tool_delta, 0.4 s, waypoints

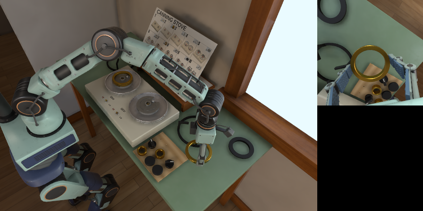R 167 800 468, 1 100 0, -9 0 -100, 104. Base. Camera 895, 1 75 66, 100 -1 0

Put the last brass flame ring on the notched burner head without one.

R400400477500499473490 B500500500
